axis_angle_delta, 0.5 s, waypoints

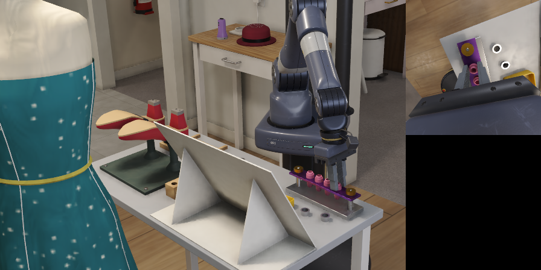R 546 247 874, 7 12 -99, 87 -50 0, 21. Camera 2017 480 1663, -85 -35 -40, -36 93 -6

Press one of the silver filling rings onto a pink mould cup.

position: 0.0 -0.1 0.2; rotation: 0.17 -0.32 0.93 0.2; gripper: 4.0
